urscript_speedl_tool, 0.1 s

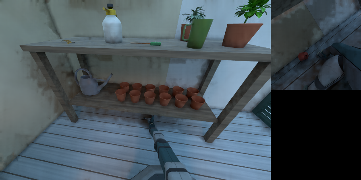R 150 951 812, -58 24 78, 80 0 60, 96, tips 15 -13 123, 21 104 125, 4 107 125. Base. Head 0 34. Camera 976, 0 57 82, 100 0 0

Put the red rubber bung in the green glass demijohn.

speedl(in_tool([0.000, 0.000, 0.000, 0.00, 0.00, 0.00]), a=5)
rq_move(0)
set_thumb([0.000, 0.000, 0.000])
set_index([0.000, 0.000, 0.000])
set_middle([0.000, 0.000, 0.000])
set_base([0.192, 0.000, 0.00])
set_head([0.00, 0.00])
